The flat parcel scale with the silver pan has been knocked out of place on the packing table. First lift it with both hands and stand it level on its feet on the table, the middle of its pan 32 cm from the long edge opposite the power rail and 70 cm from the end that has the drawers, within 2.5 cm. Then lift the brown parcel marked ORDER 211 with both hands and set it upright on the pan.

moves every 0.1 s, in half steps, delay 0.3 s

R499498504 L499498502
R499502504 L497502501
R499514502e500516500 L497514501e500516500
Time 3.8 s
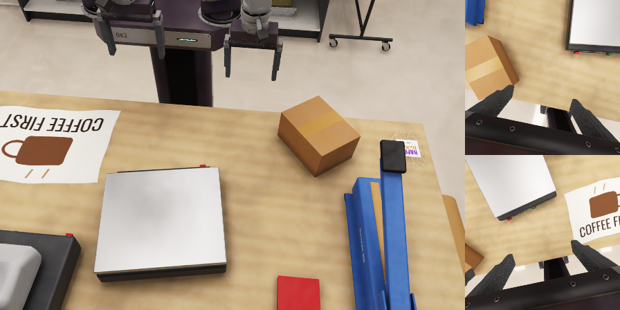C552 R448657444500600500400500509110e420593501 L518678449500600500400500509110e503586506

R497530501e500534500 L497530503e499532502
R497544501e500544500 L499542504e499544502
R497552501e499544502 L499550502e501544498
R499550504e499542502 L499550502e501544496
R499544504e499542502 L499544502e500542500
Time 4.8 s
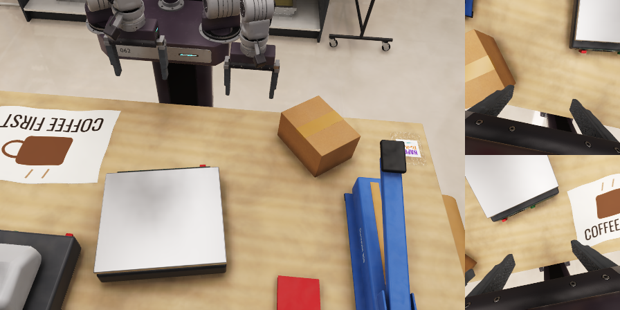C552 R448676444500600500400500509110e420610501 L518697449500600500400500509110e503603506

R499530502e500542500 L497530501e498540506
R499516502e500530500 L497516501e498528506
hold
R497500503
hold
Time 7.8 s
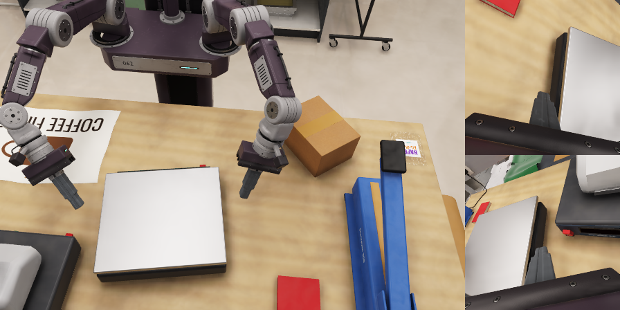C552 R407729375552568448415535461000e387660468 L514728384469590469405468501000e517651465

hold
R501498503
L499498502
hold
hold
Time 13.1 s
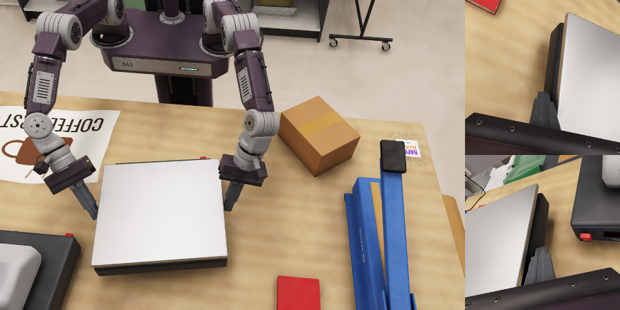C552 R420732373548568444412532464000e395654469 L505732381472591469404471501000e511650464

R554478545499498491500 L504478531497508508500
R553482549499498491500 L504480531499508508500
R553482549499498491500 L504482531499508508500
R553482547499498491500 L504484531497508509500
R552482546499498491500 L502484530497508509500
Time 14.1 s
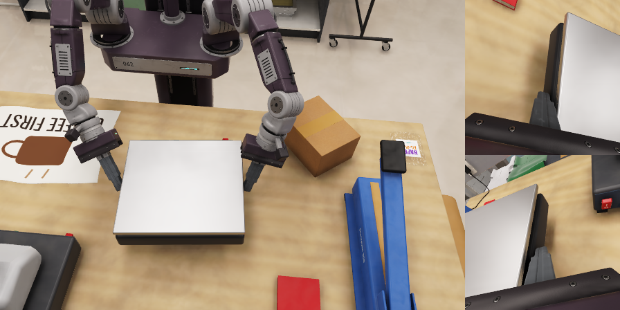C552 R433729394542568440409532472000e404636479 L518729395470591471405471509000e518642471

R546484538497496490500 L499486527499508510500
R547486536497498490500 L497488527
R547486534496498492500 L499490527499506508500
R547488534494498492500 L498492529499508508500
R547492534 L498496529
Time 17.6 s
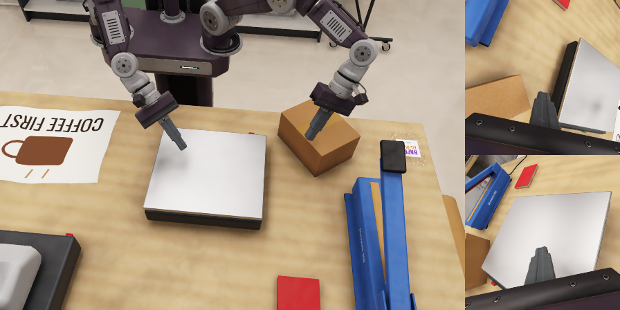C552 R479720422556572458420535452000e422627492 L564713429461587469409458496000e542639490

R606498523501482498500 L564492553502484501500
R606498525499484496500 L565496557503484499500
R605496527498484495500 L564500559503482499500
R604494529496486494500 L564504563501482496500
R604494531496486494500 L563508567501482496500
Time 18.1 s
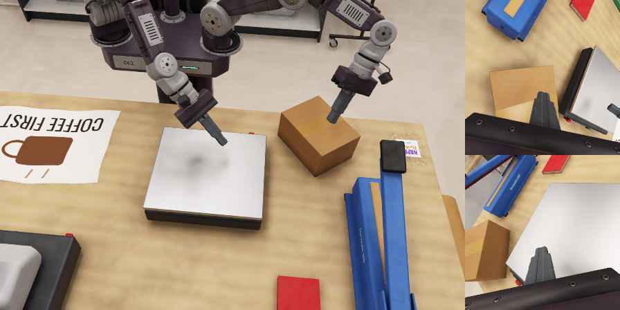C552 R507720427562572468428535440000e435634491 L581711443465587465411457483000e549642498

R602494530496486494500 L561514568503480497500
R596494528494486494500 L557522567503480497500
R582500521494490494500 L543528553501484496500
R563506514496494494500 L527530537501488498500
R540510508 L512526519
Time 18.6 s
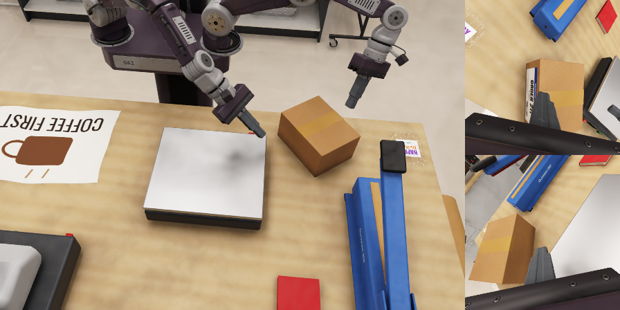C552 R534719434568568473437535430000e447643492 L598715460473588461415459466000e556645507

R520512503499498497500 L502518507
R508508501 L496508501501498498500
hold
hold
hold
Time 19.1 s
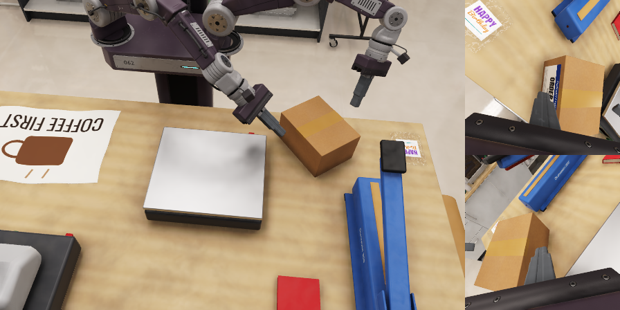C552 R544722436570566474440535428000e452650492 L602721465476588460417460461000e557646510

hold
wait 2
R493500502 L496498499
hold
R496498501
hold
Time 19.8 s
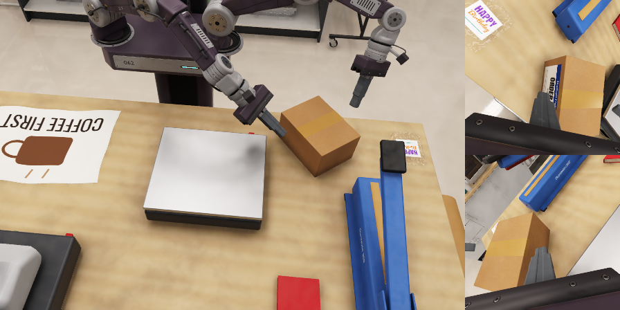C552 R544722436571566474441535428000e452650492 L602721465477589460417460461000e557646510

hold
R501506503 L494500498
R506514502 L491502497
R516524503 L486510493
R526532505 L483520490
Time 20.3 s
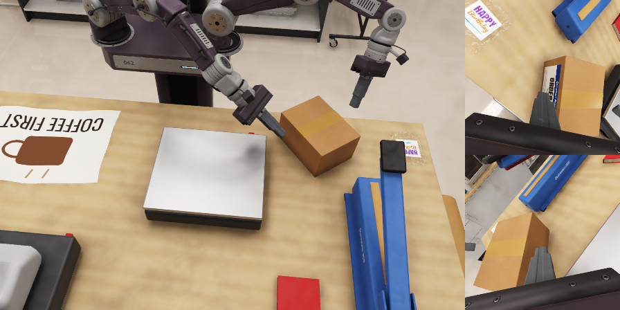C552 R544722436571566474441535428000e452650492 L602721465477589460417460461000e557646509

R531534507500498500500 L479532486
R531530509 L476538485
R526520509 L474534484
R522510510 L475526487
R516504510 L476516489500498500500
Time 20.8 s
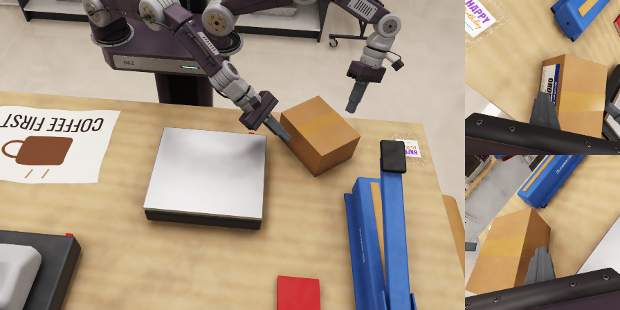C552 R551730437571566474441535427000e457660491 L598727462477588460417460461000e556645508

R512502508 L477508492
R508500507 L483502494
R504498506 L487500495
hold
hold
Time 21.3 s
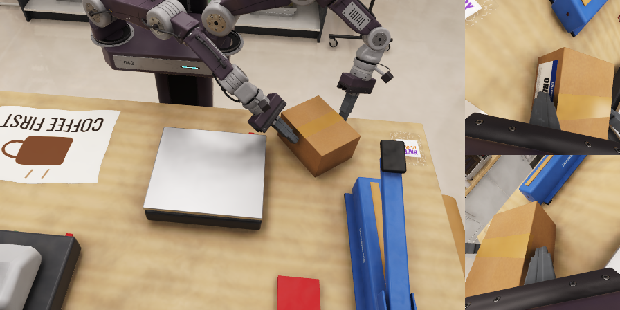C552 R556732439571566474441535427000e460665492 L593732459478589459417461460000e554643506

hold
R506496506 L487496495
R508492507 L485492495
R507484509 L483486494
R507474511 L482478496
R507466511 L482470498499502504500
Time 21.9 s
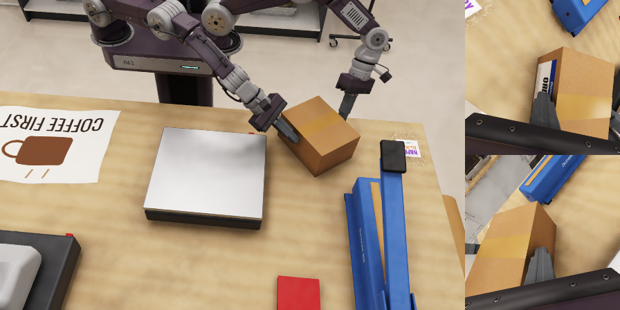C552 R556732439570566474440534427000e460665493 L593732458479589460417462460000e553642506

R507464511 L484466498
R509468512 L484472497
R509476512 L485480495
R509484510
R509488510
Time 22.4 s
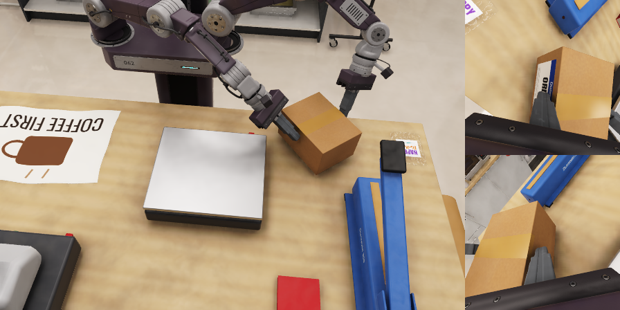C552 R556727439570567473440534428000e459662493 L592727458479590461417463459000e551639506

hold
hold
R509484512 L482488496
R507474511 L482480496
R505458510 L480464495
R502444507 L475450493
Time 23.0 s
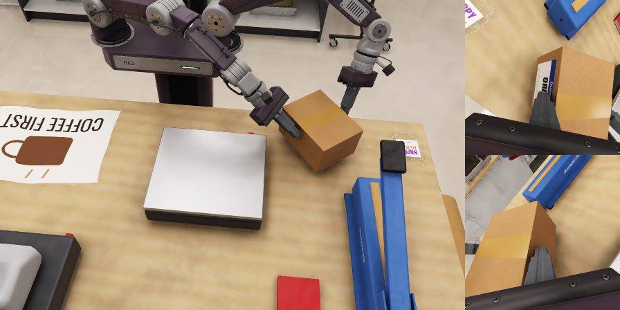C552 R556726439569567473440534428000e459661493 L592725458479590461417463459000e551638506

R489430502 L464434489
R473422497 L449426482
R453422488 L429428473
R435432479 L411436464
R423450472 L398452459
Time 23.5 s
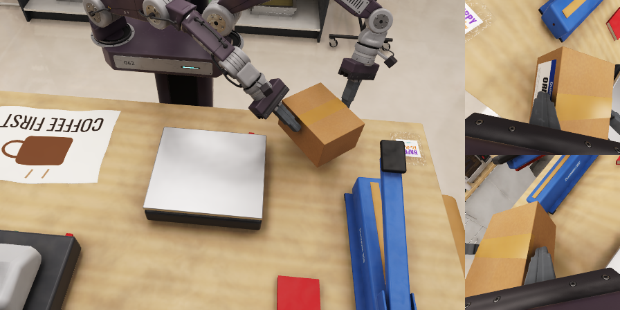C552 R553714437569567473440534428000e455652494 L589714457479590461417463459000e545632507

R417466470 L390468457
R413480469 L388482456
R413488469 L386488455
R413492469 L386492455
R413494471501498496500 L386494455
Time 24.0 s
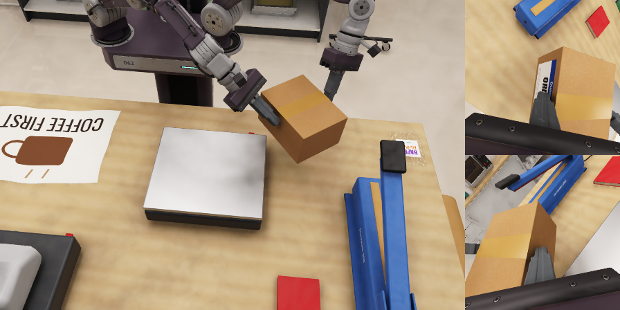C552 R532702428570566473440534428000e442638491 L569702447480590461416463459000e529620506

R413494471 L386494457498504506500
R413494471 L386494457
R413496469 L388494458
R415496470 L388494458
R419496471 L391494459
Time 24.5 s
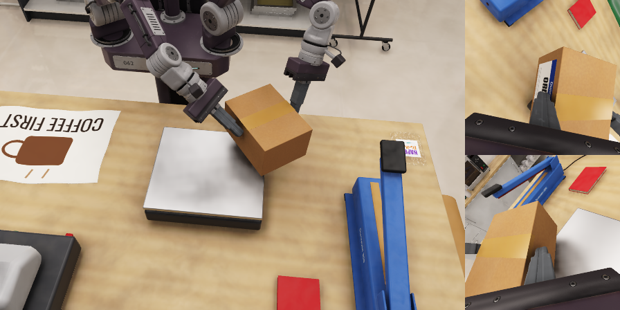C552 R507702417570566473440534428000e429634487 L543702436480590461416464459000e516615506

R425496473 L397494461
R433504478 L408502465
R445514482 L419512471
R462524488 L436524477
R478530496 L451530483
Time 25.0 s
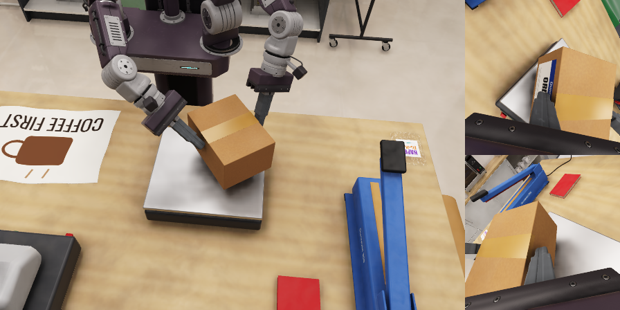C552 R483702406570566473440534428000e418635482 L519702425480590461416463460000e507614504

R493532502 L465528490
R504528508 L476524496
R509518510 L484516497
R511508512501498496500 L486508497498502506500
R513502511
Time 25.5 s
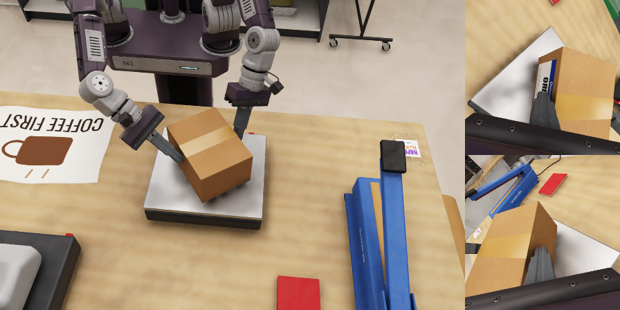C552 R473710401570567473439534428000e414639477 L509710420479590461416463460000e506616499

R513498511 L485498499
hold
hold
R502498507 L497498503
R493498502 L507496509
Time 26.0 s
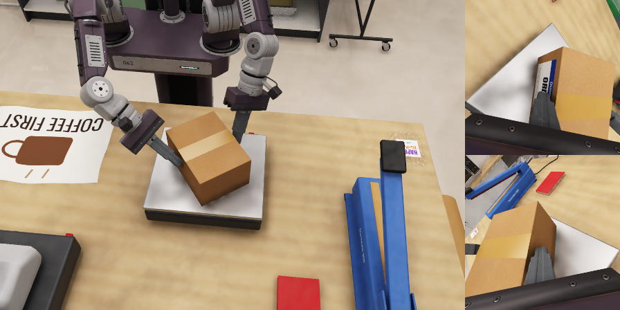C552 R472712401569566472439534428000e414640477 L509712420479589460416462460000e507616498

R487498500 L511496510
R482496496 L515496512
R473492492 L521492518
R463488491 L529488527
R453478496 L535478540
R446466502 L537466551
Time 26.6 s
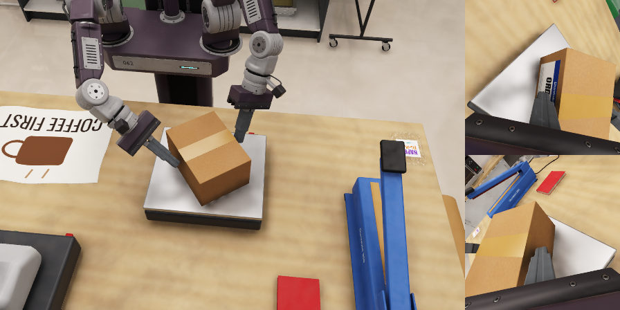C552 R470712400571566474441535428000e412641476 L512712422477589460417461461000e508616499

R444454510 L535456561
R448452515 L529454561
R468468512 L516468540
L505488515
R498500499
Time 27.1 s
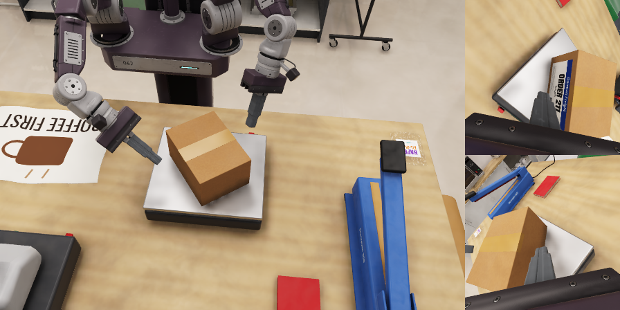C552 R457704400571565474441535428000e405637478 L521704434477588459417460461000e507612511

hold
hold
hold
hold
R500496506 L500496506
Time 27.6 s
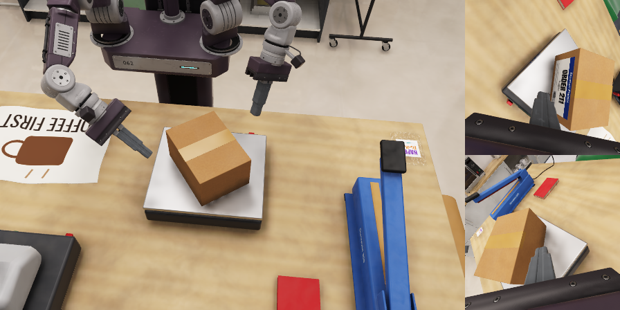C552 R454702400571566474441535428000e405637479 L522702437477589460417461461000e507612512

hold
hold
hold
R481474512500500500540 L507476528500500500540
R462452523500500500540 L515452552500500500540
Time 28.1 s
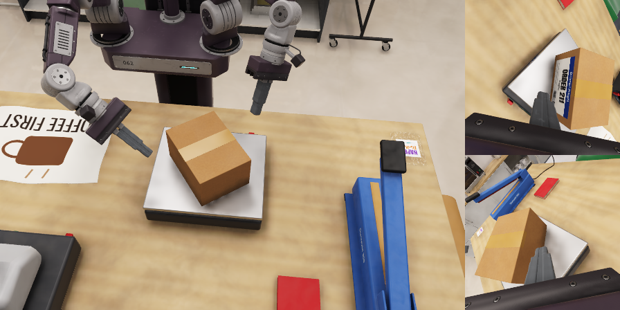C552 R454702401571566474441535428000e405636479 L522701438477589460417461461000e507612512

R458444529498500499540 L517446559498500499540
R465452528500500500540 L511452553500500500540
R474462520500500500540 L507462539502502501540
R480472514500500500540 L507470528502502501534
R488480511500498500530 L506480519
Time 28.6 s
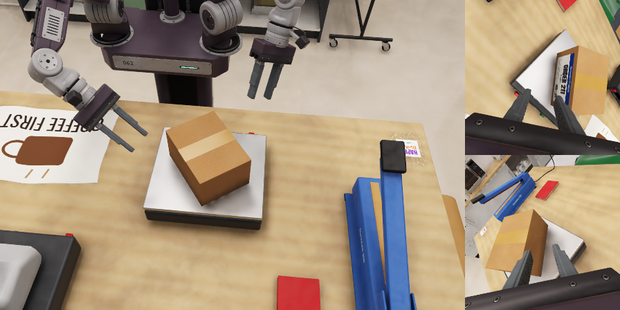C552 R447692406571565473440535428065e401630485 L525692448477588459417460461076e502610521

R493486508 L502488513
L499492508
hold
hold
R499498502
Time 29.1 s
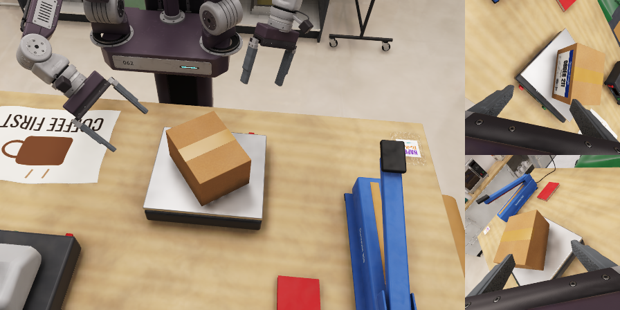C552 R443687408571565474441535427110e400627488 L526687453476588460417460462110e500610524

hold
hold
L499500502
R500500500 L500500500
L500500500
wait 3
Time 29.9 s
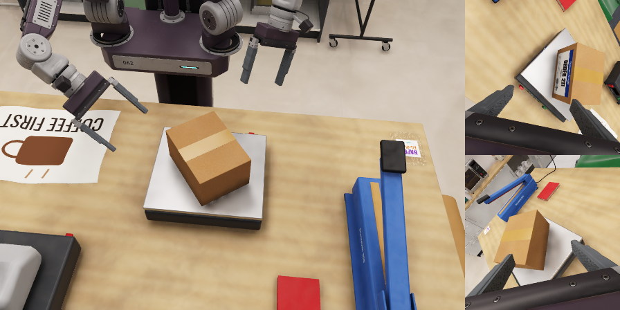C552 R444687408571565474441535427110e400628487 L526687453476589460417460461110e500610524

hold
hold
hold
hold
hold
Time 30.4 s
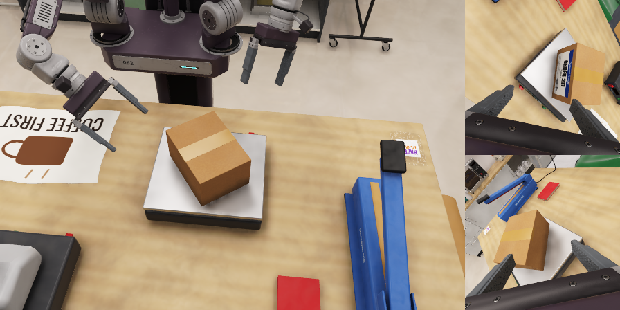C552 R444687408571565474441535427110e400628487 L526687453476589460417460461110e500610524

hold
hold
hold
hold
hold
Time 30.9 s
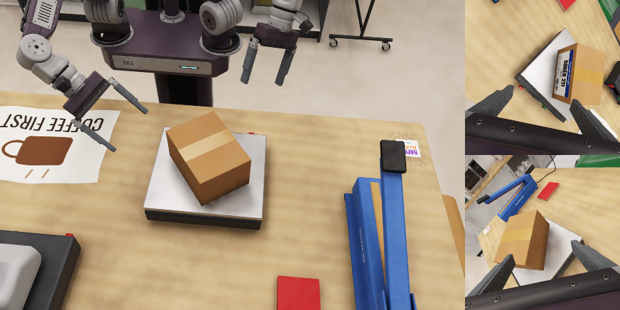C552 R444687408571565474441535427110e400628487 L526687453476589460417460461110e500610524

done
